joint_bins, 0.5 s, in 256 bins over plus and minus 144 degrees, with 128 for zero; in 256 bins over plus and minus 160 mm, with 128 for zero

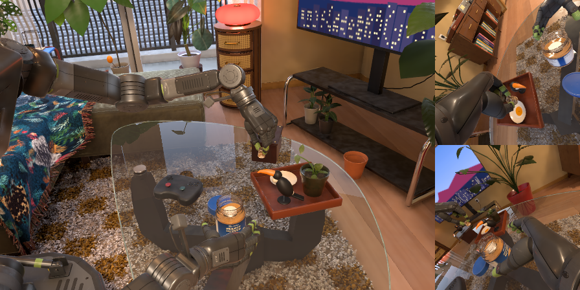R joints 41 23 -43 92 30 -13 73, 603 18 93, 17 93 -34, 98 -18 0, 96, tips 15 -12 123, 21 106 124, 4 106 126, -13 106 122, -28 103 102. L joints 80 32 -37 65 72 -70 -55, 734 248 158, 15 7 -99, -46 89 -1, 5, tips 15 -33 124, 15 -61 125, 7 -45 63, -10 -43 55, -22 -42 51. Torso joints 30. Camera 541 -584 680, 7 86 -51, 99 -12 -6

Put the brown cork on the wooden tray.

128 135 130 137 129 124 132 255 128 128 128 128 128 128 128 128 128 128 128 128 128 128 128 127 123 129 113 130 133 114 0 128 128 128 128 128 128 128 128 128 128 128 128 128 128 128 128
